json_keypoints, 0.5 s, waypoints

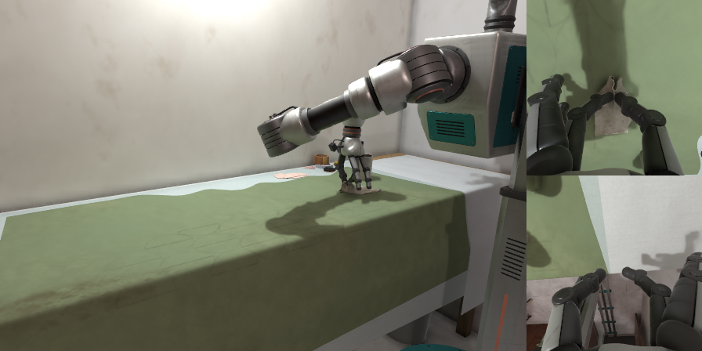R 337 -278 197, 0 0 -100, 0 -100 0, 23, tips 0 -21 145, 23 101 131, 0 19 147, -23 103 129. L 402 132 55, -1 6 -100, 100 -1 -1, 0, tips 0 9 146, 23 -78 145, 0 -8 147, -23 -78 145. Base. Camera -470 1015 382, 82 -52 -25, -53 -85 1
{"right": {"points": [337.2, -278.0, 316.8, 337.0, -257.1, 196.8, 336.9, -299.9, 196.9], "thumb": [0.0, -21.2, 145.0], "index": [23.0, 101.0, 130.7], "middle": [0.0, 19.3, 146.7], "ring": [-23.0, 102.7, 128.9]}, "left": {"points": [402.8, 124.4, 174.8, 412.0, 131.8, 54.9, 392.0, 132.0, 55.1], "thumb": [0.0, 9.5, 145.5], "index": [23.0, -77.9, 145.4], "middle": [0.0, -7.6, 147.1], "ring": [-23.0, -77.9, 145.3]}, "base": [0.0, 0.0, 0.000]}

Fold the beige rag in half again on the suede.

{"right": {"points": [337.6, -278.4, 316.5, 337.4, -257.2, 196.5, 337.3, -300.1, 196.6], "thumb": [0.0, -20.8, 144.8], "index": [23.0, 102.9, 129.4], "middle": [0.0, 19.7, 146.6], "ring": [-23.0, 102.2, 129.4]}, "left": {"points": [411.0, 50.4, 177.9, 414.0, 97.9, 67.3, 394.0, 97.3, 68.3], "thumb": [0.0, -5.4, 138.0], "index": [23.0, -78.1, 144.6], "middle": [0.0, 14.7, 135.6], "ring": [-23.0, -77.8, 145.4]}, "base": [-0.7, 0.1, 0.000]}
